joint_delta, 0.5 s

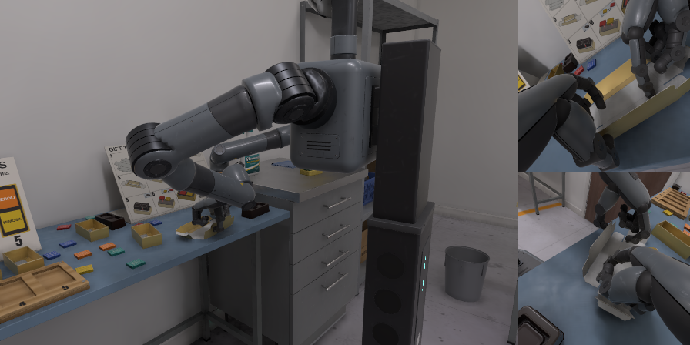R joints 53 40 -66 82 104 -70 -51, 491 -68 811, -30 -11 -95, -13 99 -8, 0, tips 35 77 94, 30 110 120, 6 41 64, -13 37 60. L joints 54 51 -101 122 2 -78 115, 454 72 821, 11 1 -99, -99 -9 -11, 24, tips 18 -18 108, 26 -74 109, 6 -44 75, -13 -40 66. Torso joints 687. Base. Camera -266 852 1229, 54 -81 -21, -83 -55 -2

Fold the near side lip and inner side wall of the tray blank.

R505511499520488504515500t500500500i500496502m500500500r500500500 L517507509507551512484493t500495500i500506500m500500500r500500501 B500500500
